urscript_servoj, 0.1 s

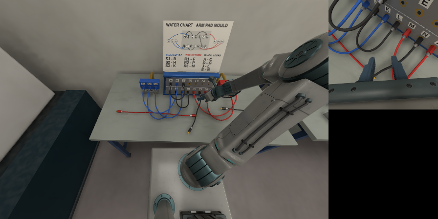R joints 58 27 34 126 45 26 -111, 503 -108 957, 43 38 -82, 66 -75 0, 34. Torso joints 536. Base. Head 0 55. Camera -4 150 1536, 57 0 -82, 0 -100 0
servoj([1.0094, 0.4681, 0.5908, 2.1968, 0.7939, 0.4456, -1.9343])
rq_move(176)
set_torso([0.536])
set_base([0.000, 0.000, 0.0000])
set_head([-0.0014, 0.9613])

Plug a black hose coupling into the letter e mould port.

servoj([1.0315, 0.4779, 0.5917, 2.1918, 0.7052, 0.5434, -2.0119])
set_base([0.000, 0.000, 0.0001])
set_head([-0.0014, 0.9600])
